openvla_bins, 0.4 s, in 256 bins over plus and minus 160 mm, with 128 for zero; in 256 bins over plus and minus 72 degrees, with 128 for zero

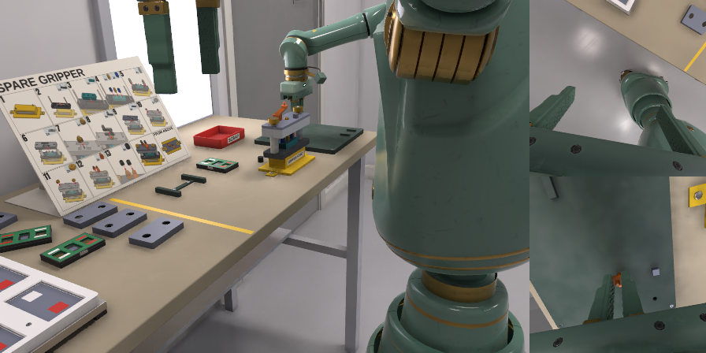R 95 -159 1417, 4 93 35, -50 33 -80, 11. L -80 -113 526, 4 93 35, 26 -35 90, 110. Base. Camera 400, -4 -93 -35

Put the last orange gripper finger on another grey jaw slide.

125 96 111 127 117 124 16 128 128 128 128 128 128 255 128 128 128
